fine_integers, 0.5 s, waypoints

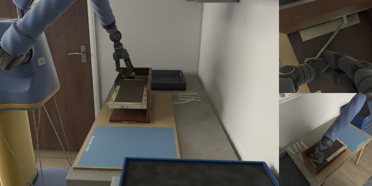R 613 183 174, 22 8 -97, 91 -37 18, 0, tips 0 -4 174, 15 4 176, -15 4 176. Base. Camera 815 -1462 649, -6 94 -34, 100 7 0
61325,18274,17371,25202,17309,3510,0,0,-437,17396,1517,353,17593,-1517,407,17554,0,0,0

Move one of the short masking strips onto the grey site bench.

61405,17885,19118,25195,17296,3469,0,0,1266,16407,1517,-1038,16896,-1517,-816,16941,-5,24,1
